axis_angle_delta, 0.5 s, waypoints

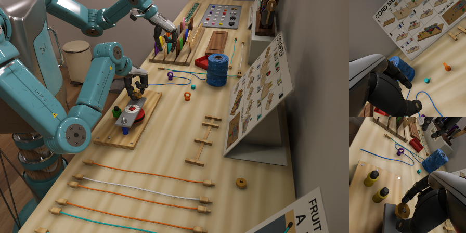R 401 2 87, 0 0 -100, 81 58 0, 19, tips 10 23 124, 21 68 126, 6 44 69. L 536 180 175, 0 0 -100, -95 30 0, 17, tips 15 -25 124, 15 -69 126, 7 -44 74. Base. Camera 376 -909 643, 14 79 -59, 98 -18 -1

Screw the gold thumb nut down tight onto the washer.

right position: 0.0 0.0 0.0; gripper: 0.0; thumb: -0.5 1.7 -0.1; index: 0.5 -1.7 -0.2; middle: 0.0 0.0 -0.1
left gripper: 1.6; thumb: 0.0 -0.1 0.0; index: 0.0 0.0 0.0; middle: 0.0 0.0 0.0
base: 0.0 0.0 0.0
